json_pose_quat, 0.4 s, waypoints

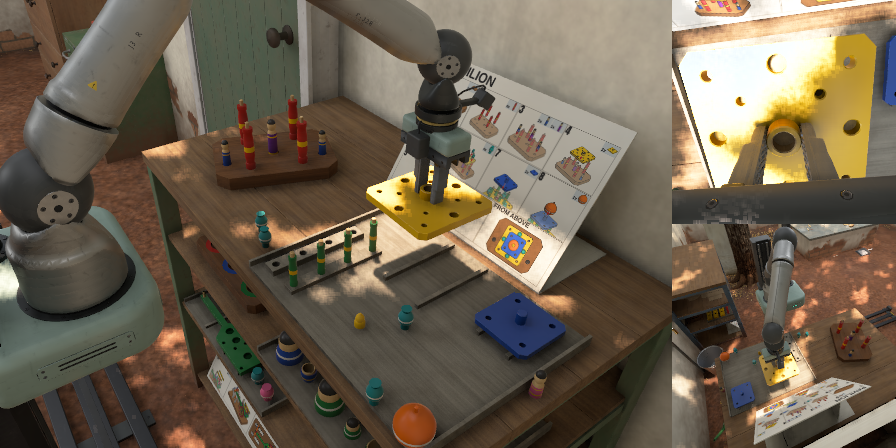R 572 -171 1024, 0 0 -100, -3 -100 0, 30. Base. Camera -2 -743 1533, 46 67 -59, 83 -56 0
{"arm": {"position": [0.572, -0.171, 1.024], "rotation": [0.000, 1.000, -0.014, 0.001], "gripper": 0.030}, "base": [0.000, 0.000, 0.000]}

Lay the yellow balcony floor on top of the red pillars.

{"arm": {"position": [0.559, -0.042, 1.065], "rotation": [0.000, 0.998, -0.061, -0.002], "gripper": 0.020}}
